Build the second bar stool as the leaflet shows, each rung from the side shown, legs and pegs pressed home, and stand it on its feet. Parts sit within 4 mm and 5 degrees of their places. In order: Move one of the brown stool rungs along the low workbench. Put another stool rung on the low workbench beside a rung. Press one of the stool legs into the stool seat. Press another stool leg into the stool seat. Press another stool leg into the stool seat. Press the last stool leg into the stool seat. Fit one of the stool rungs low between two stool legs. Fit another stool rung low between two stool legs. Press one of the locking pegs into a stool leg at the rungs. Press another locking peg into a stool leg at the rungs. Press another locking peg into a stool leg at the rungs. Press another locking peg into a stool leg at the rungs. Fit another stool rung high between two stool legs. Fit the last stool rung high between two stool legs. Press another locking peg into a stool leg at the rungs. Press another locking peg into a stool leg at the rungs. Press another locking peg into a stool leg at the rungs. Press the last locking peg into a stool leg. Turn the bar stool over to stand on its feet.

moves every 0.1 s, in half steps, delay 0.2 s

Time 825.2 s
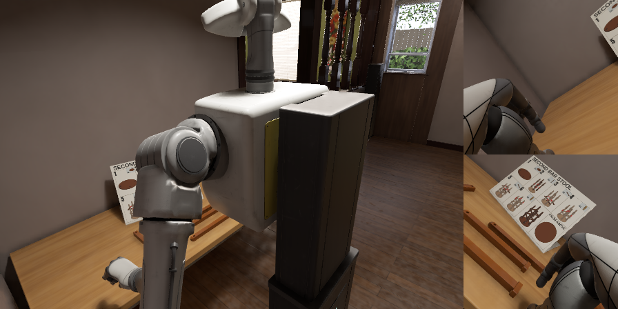C523 R507673530483598511419480554014t515530634i516572636m507547580r489544571e609583523 L397678420449582527572558461013t515470634i517428635m507453580r489457571e463630314

hold
hold
hold
hold
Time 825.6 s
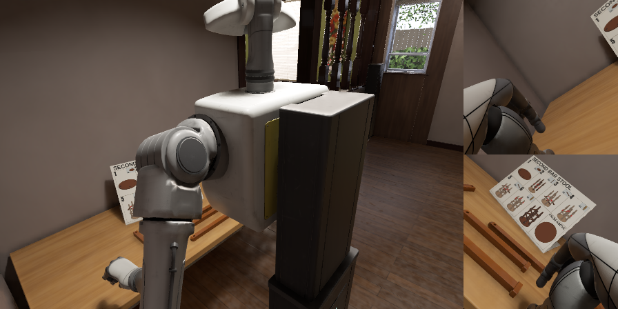C523 R507673530483598511419480554014t515530634i516572636m507547580r489544571e609583523 L397678420449582527572558461013t515470634i517428635m507453580r489457571e463630314

Re506506493
Re522528467
Re535548441
Re537558427
R501498498e532564420
Re525566416
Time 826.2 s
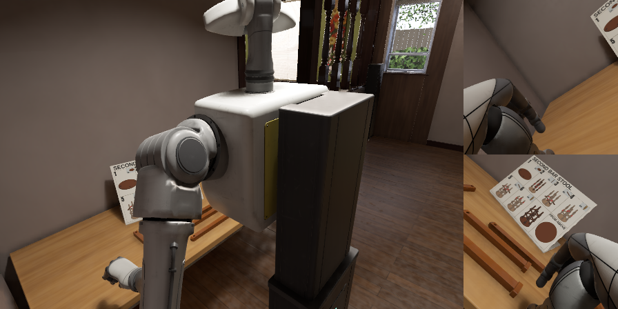C523 R507673530483598511418480554014t515530634i516572636m507547580r489544571e614591514 L397678420449582527572558461013t515470634i517428635m507453580r489457571e463630314

Re518566414
Re510566411
Re502566409
Re494566407
